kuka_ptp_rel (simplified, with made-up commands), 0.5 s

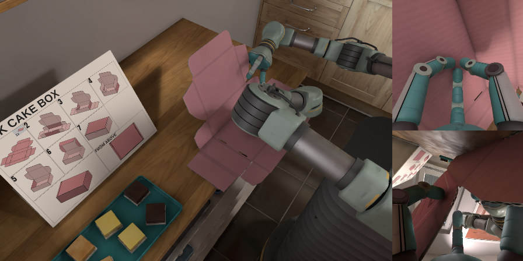R joints 61 31 -51 57 -78 97 -10, 590 -110 949, -8 96 -25, -98 -3 21, 44, tips 0 -30 133, 26 15 133, -26 15 133. L joints 101 2 -119 112 -157 97 98, 512 -19 880, 65 7 -76, 76 9 65, 9, tips 0 13 146, 11 -6 147, -11 -6 147. Torso joints 326. Base. Camera 246 633 1686, 37 -50 -78, -80 -61 1

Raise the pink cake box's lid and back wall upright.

R: PTP_REL {A1 0.27, A2 -0.31, A3 -0.24, A4 -1.04, A5 -0.07, A6 0.49, A7 -0.77}
R: GRIP(44.3)
R: SET_thumb({thumb_x 0.0, thumb_y -0.5, thumb_z 1.4})
L: GRIP(36.2)
